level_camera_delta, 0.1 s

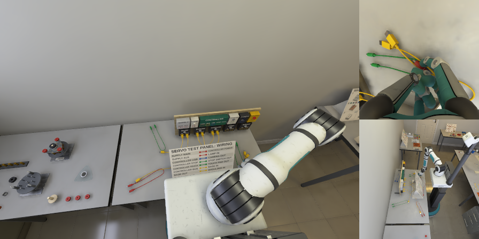R 471 1033 344, 10 93 36, -77 31 -57, 23, tips 0 32 86, 15 -5 146, -3 -10 125, -9 13 147, 18 6 103. Base. Camera 1858, 0 80 60, 100 0 0

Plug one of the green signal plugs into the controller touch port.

R501506501500501500505t500496513i500499500m490491482r500500500l503502488 B500500500
